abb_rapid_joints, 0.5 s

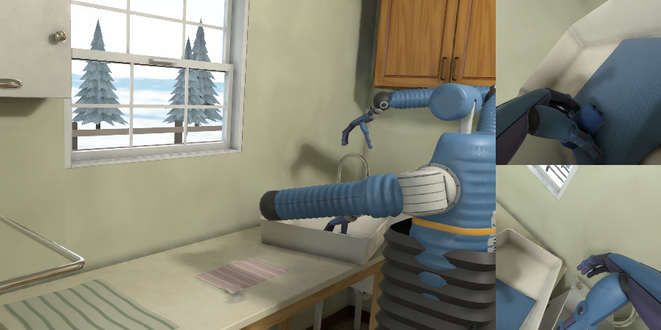R joints -8 124 21 118 98 -53 45, 603 -412 466, 0 0 -100, 100 0 0, 116, tips 15 -27 139, 23 111 142, 6 111 142, -11 112 137. L joints 75 8 -98 110 37 -95 104, 536 -205 35, 0 0 -100, -100 0 0, 59, tips 14 1 143, 23 -73 143, 6 -73 142, -10 -75 137. Torso joints 452. Camera -521 1585 703, 66 -73 -16, -73 -68 5
T_ROB_R: MoveAbsJ [-8.4,123.8,20.8,118.5,98.4,-53.4,45.1], vmax, fine, tool0;
T_ROB_R: g_MoveTo 116.2;
T_ROB_R: Set_thumb [15.0,-27.0,138.7];
T_ROB_R: Set_index [23.1,110.7,142.2];
T_ROB_R: Set_middle [6.1,111.0,142.1];
T_ROB_R: Set_ring [-10.6,111.5,137.5];
T_ROB_L: MoveAbsJ [75.5,8.3,-97.8,110.3,36.6,-94.7,103.5], vmax, fine, tool0;
T_ROB_L: g_MoveTo 59.4;
T_ROB_L: Set_thumb [14.1,1.2,142.8];
T_ROB_L: Set_index [22.6,-73.2,142.6];
T_ROB_L: Set_middle [6.1,-73.2,142.3];
T_ROB_L: Set_ring [-10.4,-74.7,137.0];
Set_torso [451.8];

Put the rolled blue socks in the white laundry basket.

T_ROB_R: MoveAbsJ [-8.4,123.8,20.8,118.5,98.4,-53.5,45.1], vmax, fine, tool0;
T_ROB_L: MoveAbsJ [75.4,8.4,-98.0,110.3,36.5,-94.7,103.6], vmax, fine, tool0;
T_ROB_L: g_MoveTo 83.6;
T_ROB_L: Set_thumb [15.0,12.3,142.3];
T_ROB_L: Set_index [22.7,-90.8,141.6];
T_ROB_L: Set_middle [6.1,-91.4,141.9];
T_ROB_L: Set_ring [-10.5,-89.4,137.0];
